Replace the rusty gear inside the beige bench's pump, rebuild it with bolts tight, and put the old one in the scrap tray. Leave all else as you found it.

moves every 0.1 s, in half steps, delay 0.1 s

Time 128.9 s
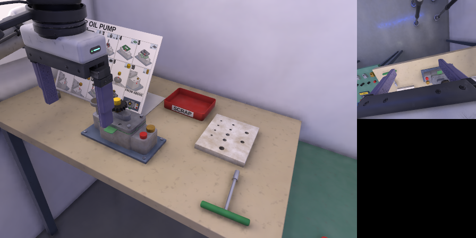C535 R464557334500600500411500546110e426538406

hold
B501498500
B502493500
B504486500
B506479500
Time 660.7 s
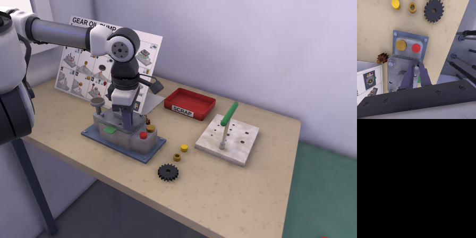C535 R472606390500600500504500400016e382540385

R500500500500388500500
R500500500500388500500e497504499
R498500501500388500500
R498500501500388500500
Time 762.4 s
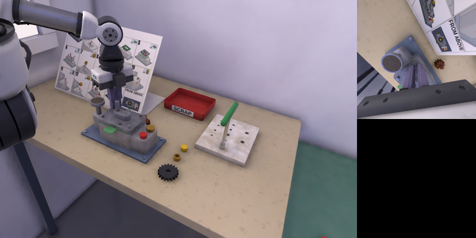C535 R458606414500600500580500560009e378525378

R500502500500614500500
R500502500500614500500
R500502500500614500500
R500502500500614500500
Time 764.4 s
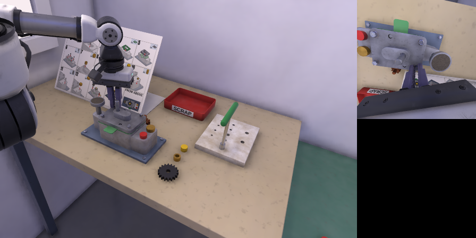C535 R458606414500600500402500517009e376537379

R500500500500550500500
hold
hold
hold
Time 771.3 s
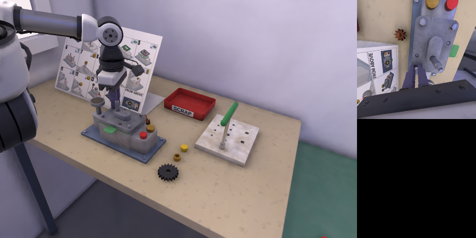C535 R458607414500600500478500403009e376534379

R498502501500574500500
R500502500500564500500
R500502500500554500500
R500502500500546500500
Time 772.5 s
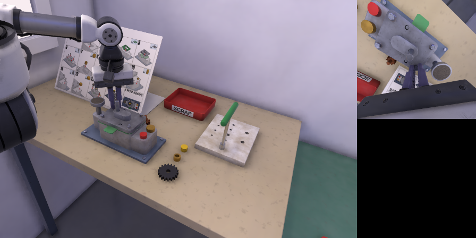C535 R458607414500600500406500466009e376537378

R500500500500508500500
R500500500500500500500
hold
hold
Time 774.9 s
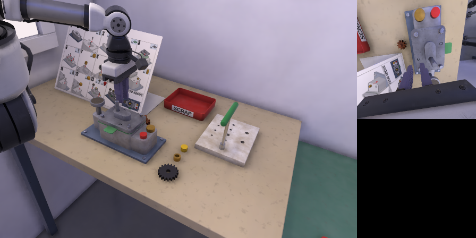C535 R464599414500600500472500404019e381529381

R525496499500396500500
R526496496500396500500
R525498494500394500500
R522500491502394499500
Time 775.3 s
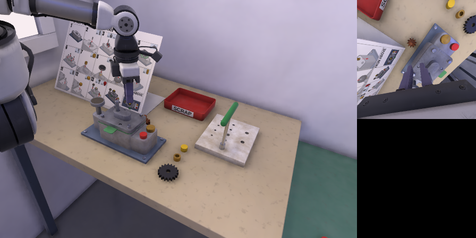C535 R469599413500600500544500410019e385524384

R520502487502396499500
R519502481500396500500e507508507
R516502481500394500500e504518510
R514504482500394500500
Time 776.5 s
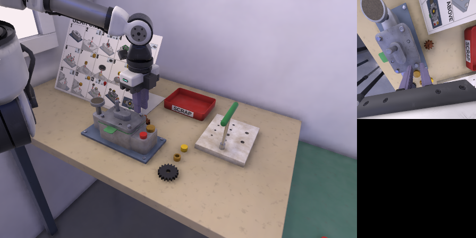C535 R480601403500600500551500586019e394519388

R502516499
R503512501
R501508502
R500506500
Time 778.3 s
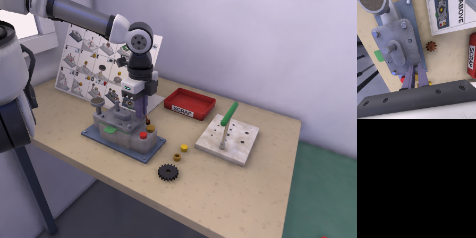C535 R480606403500600500548500588009e395520389

R500502500502504499500
R500502500502528499500
R502502499500554500500
R502502499500582500500
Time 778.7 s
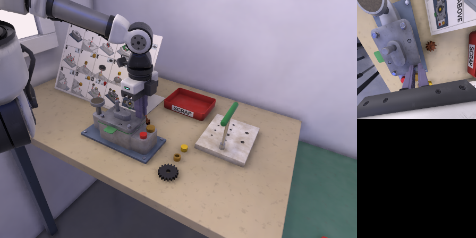C535 R480606403500600501554500584009e394520389

R502502499500602500500
R499502498500612500500
R499502498500612500500
R499502498500612500500e492526503
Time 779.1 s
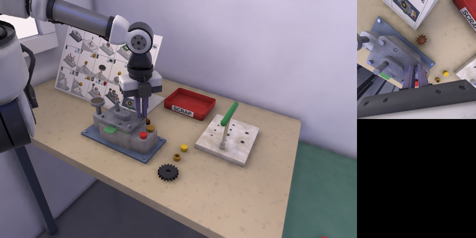C535 R480606403500600500594500534009e393523389

R499502498498612501500
R498502497498614501500
R498502497500614500500
R496502498500612500500
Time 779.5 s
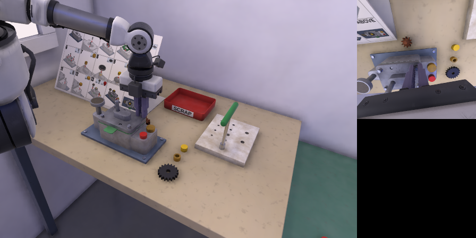C535 R480606403500600500590500457009e393528390

R497502499498612501500
R497502499498612501500
R497502499500612500500
R497502499501612502500
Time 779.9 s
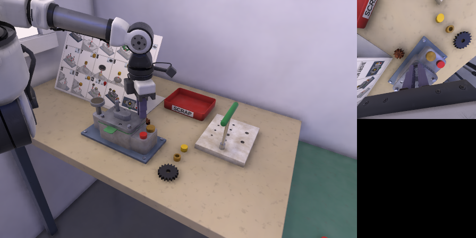C535 R480606403501600500532500405009e392531390

R496502500501612502500
R496502500499612503500
R497502502498612501500
R497502502500614500500
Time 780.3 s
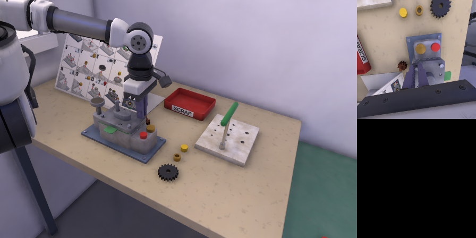C535 R480606403500600500456500410009e391533391

R497502502500614500500
R497502502501612502500
R499502503501612502500
R499500503501612502500
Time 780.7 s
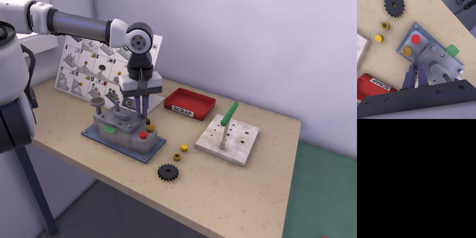C535 R480606403500600499405500469009e391535391

R499500503500612500500
R499500503500612500500e496516500
R499500503502610499500
R501502502502594499500
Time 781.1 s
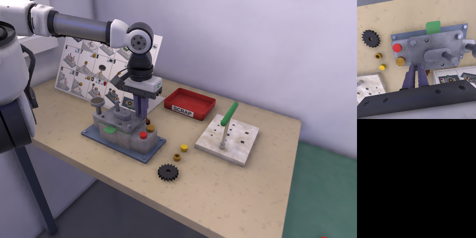C535 R480606403500600499411500546009e391538391

R501502502500574500500
R501502502500544500500
hold
hold
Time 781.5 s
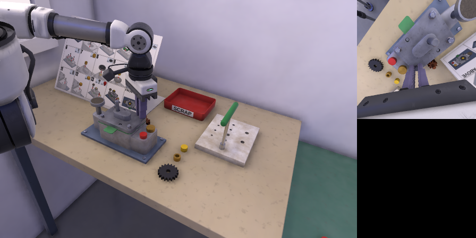C535 R480606403500600500447500585009e391539391

hold
R501502502500498500508
hold
hold
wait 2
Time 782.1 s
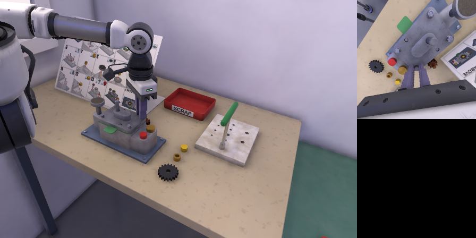C535 R480606403500600500448500585017e391539391

hold
R500498500
hold
R500498500500486500500
R499500498500460500500
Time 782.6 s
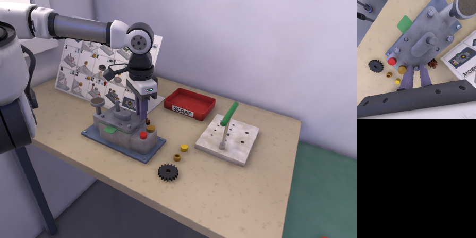C535 R480606403500600500448500585017e391539391

R499500498500432500500
R499500498500408500500
R500500500500394500500
R500500500500388500500
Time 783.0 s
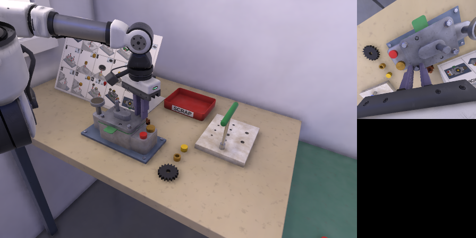C535 R480606403500600500417500556017e391538391

R500500500500386500500e500496500
R500500500500386500500
R500500500500388500500
R498500501500388500500
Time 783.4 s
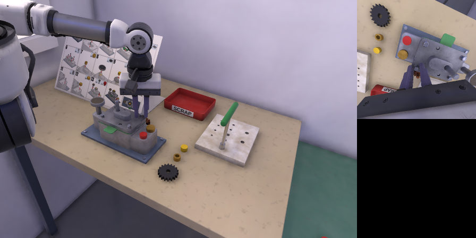C535 R480606403500600500402500480017e391536391

R500500500500388500500
R500500500500388500500
R500500500500388500500
R500500500500386500500
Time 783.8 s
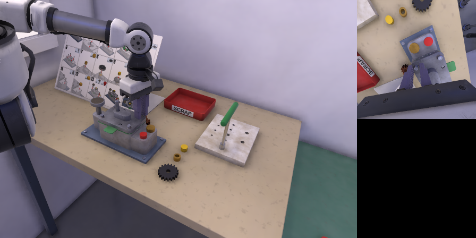C535 R480606403500600500445500416017e391534391

R500500500500386500500
R500500500500388500500e502492499
R500500500500388500500
R500500500500388500500
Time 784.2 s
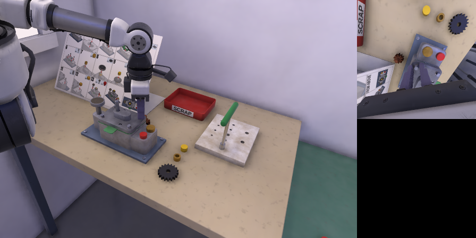C535 R480606403500600500521500402017e392531390

R500498500500388500500
R500498500500388500500
R500500500500386500500
R500502500500386500500e503488498
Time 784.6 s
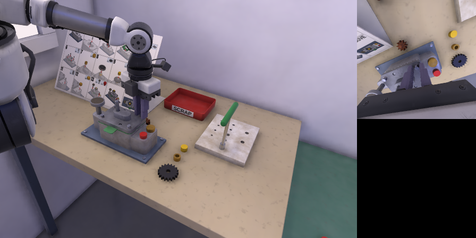C535 R480606403500600500584500446017e392528390

R500500500500388500500
R498500501500388500500
R498498501500388500500
R500500500500388500500
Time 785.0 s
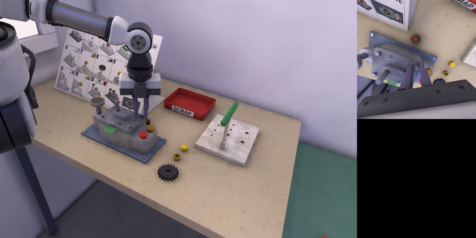C535 R479606403500600500597500523017e393525389

R500500500500396500500
R500500500500414500500e504488500
R500500500500442500500
R500500500500472500500
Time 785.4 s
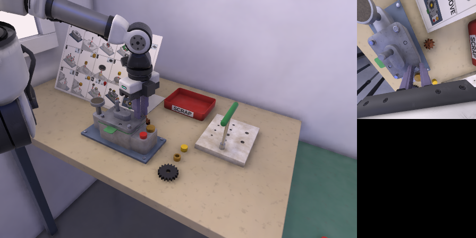C535 R479606403500600500558500581017e394521389

hold
hold
R500500500500500500491
hold
hold
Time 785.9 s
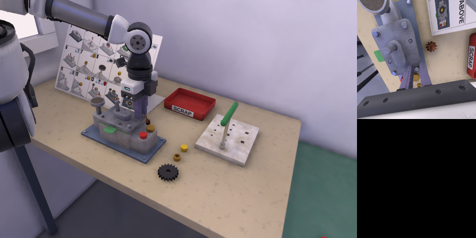C535 R479606403500600500548500588017e394520389

hold
hold
hold
R502502499498504501500
R502502499498526501500
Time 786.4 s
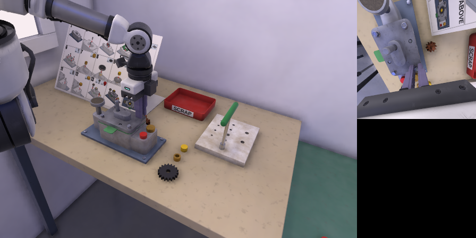C535 R479606403500600500548499588009e394520389

R500502500500554500500
R500502500500584500500
R500502500500602500500
R500502500500612500500
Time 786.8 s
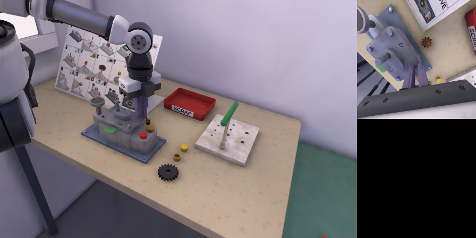C535 R480606403500600500580500560009e394522389

R499502498500614500500
R499504498500614500500
R498504497500614500500
R498502497500614500500e492524503
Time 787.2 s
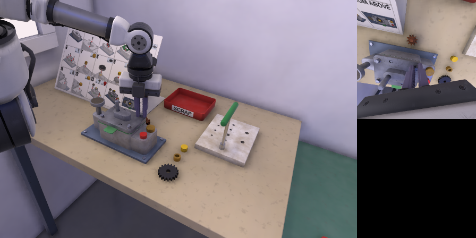C535 R480606404500600500599500486009e393525390

R496502498498614501500
R496502498498614501500
R495502496499614503500
R493502497501612502500
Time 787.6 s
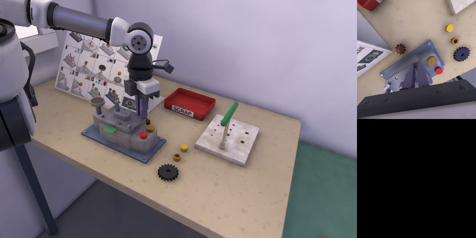C535 R480606403501600500559500419009e392529390

R494502499498612501500
R494502499498614501500
R494502499499614503500e496518500
R496500500501614502500
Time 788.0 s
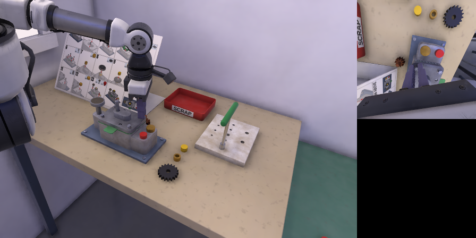C535 R480606403501600500484500401009e391532391

R496500500501614502500
R496500500501614502500
R496500500501612502500
R496500500499612503500
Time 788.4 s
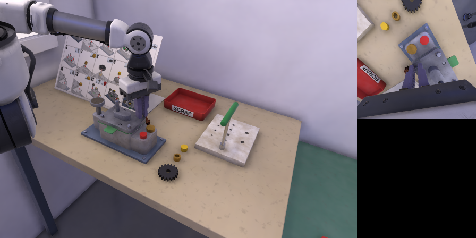C535 R480606403501600500418501442009e391535391

R497500502499614503500
R497500502500614500500
R497500502500614500500
R499500503501614502500
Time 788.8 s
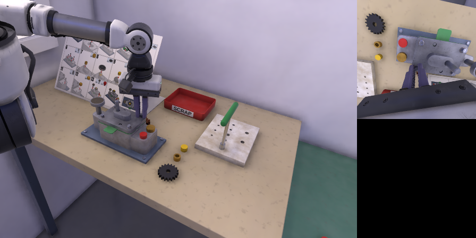C535 R480606403501600500402501518009e391537391

R499500503501610502500
R499500503500594500500
R501500502500574500500
R501500502500544500500
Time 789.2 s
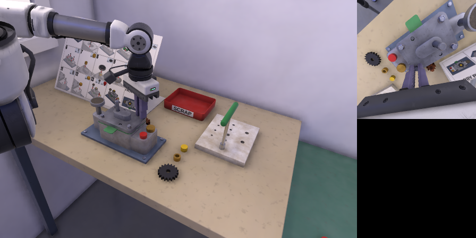C535 R480606403500600500437500578009e390538391

hold
hold
hold
R501500502502498499507
hold
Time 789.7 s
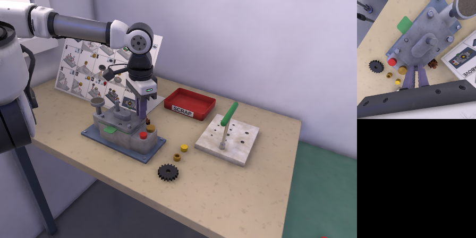C535 R480606403500600500448500586009e391538391

hold
R500502500500500500500
hold
R500500500
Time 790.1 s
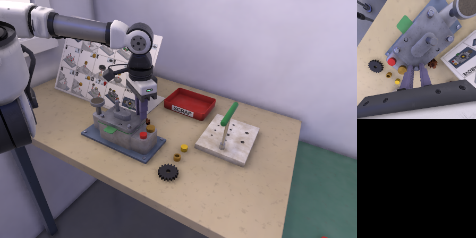C535 R480606403500600500448500585016e391538391

R500500500500486500500
R500500500500460500500
R500500500500430500500e500502500
R500498500500406500500
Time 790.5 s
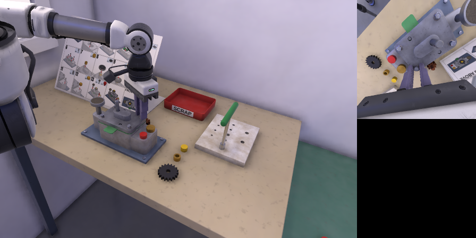C535 R480606403500600500434500575016e391538391

R500498500500394500500
R500500500500388500500
R500500500500388500500
R500500500500388500500
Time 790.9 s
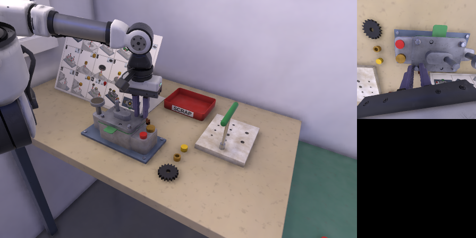C535 R480606403500600500400500510016e391537391

R500500500500388500500
R500502500500386500500
R500502500500386500500e500496500
R500500500500388500500
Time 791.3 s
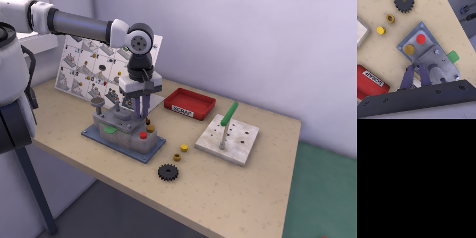C535 R480606403500600500423500436016e391534391

R500500500500388500500
R498500501500388500500
R497500499500388500500
R500500500502386499500
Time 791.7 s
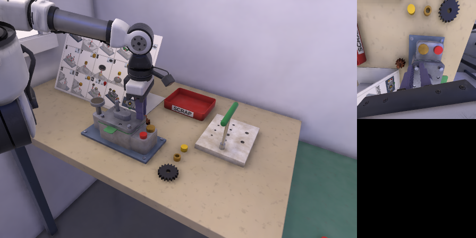C535 R480606403500600500491500400016e392533391

R500500500502386499500
R501500502500388500500e502492499
R500500500500388500500
R502500499500388500500
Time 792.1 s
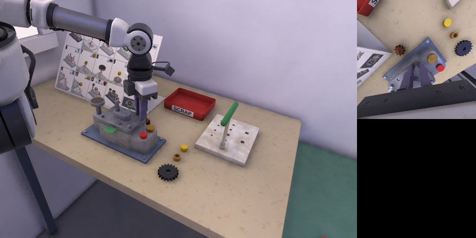C535 R479606403500600500565500424016e392530390

R501500497500388500500
R500500500500388500500
R500500500500388500500
R500500500500386500500e502488499
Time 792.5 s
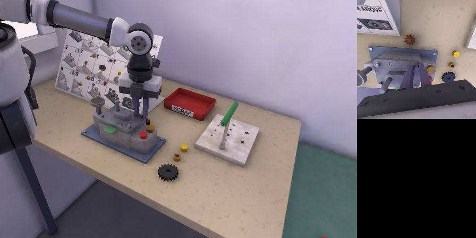C535 R480606403500600500600500493016e393527390

R500498500500386500500
R500498500500388500500
R501500502500398500500
R500500500500414500500
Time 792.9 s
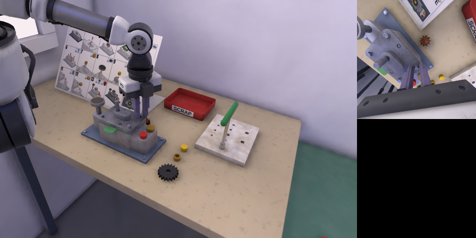C535 R480606403500600500575500566016e394523389

R500500500500440500500
R500500500500472500500
hold
R500500500500500500500
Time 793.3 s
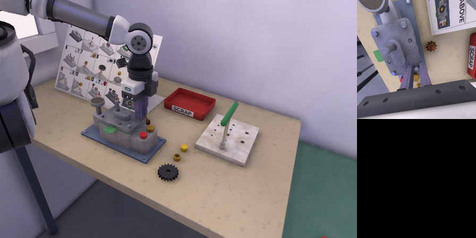C535 R480606403500600500548500588016e394521389

hold
hold
R500500500500500500492
hold
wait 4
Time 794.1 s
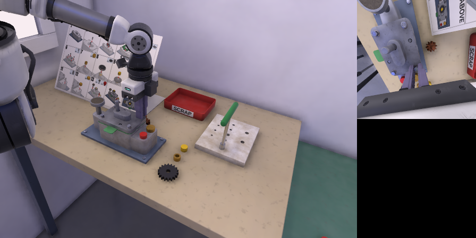C535 R480606403500600500548500588009e394521389

R500500500500500500497
hold
R500502500500514500500
R498502501500540500500
R498502501500570500500
R498502501500594500500
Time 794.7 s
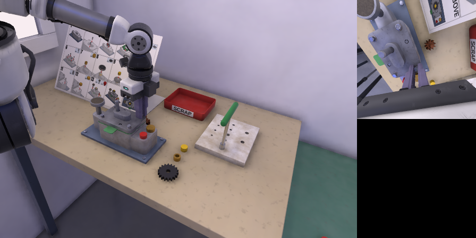C535 R480606403500600500558500582009e394521389

R500502500500606500500
R498502501500612500500e493526504
R498502501500614500500
R498502501500612500500
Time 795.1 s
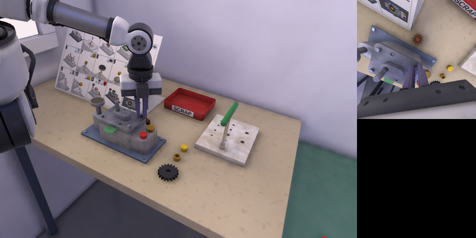C535 R480606403500600500599500515009e393525390

R498502501500612500500
R497502499500612500500
R497502499500612500500
R497502499500612500500
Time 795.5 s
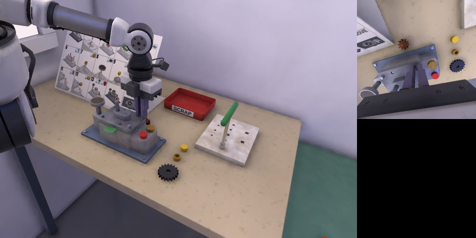C535 R480606403500600500580499440009e392529390

R498500501500612500500
R498500501500614500500
R496500500500614500500
R496500500500612500500
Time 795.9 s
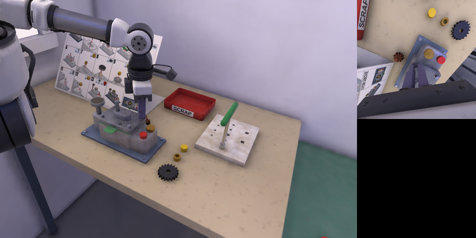C535 R480606403500600499513499401009e392531391

R496500500501612502500
R496500500501612502500
R496500500500612500500
R497500502500612500500
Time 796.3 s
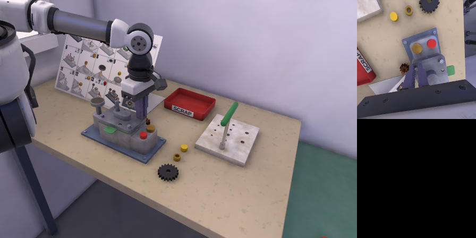C535 R480606403500600500439500421009e391533391

R497500502500612500500e498516501
R497500502501612502500
R498500501501612502500
R498500501501612502500
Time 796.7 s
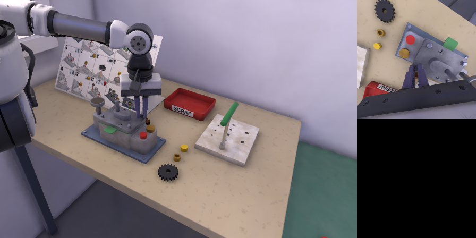C535 R480606403500600500401500488009e391536391

R498500501500612500500
R498502501500612500500
R498502501500604500500
R498500501500588500500
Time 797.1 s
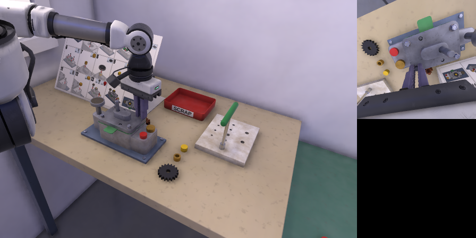C535 R480606403500600500422500562009e391538391

R498500501500560500500
hold
hold
R498500501500500500500
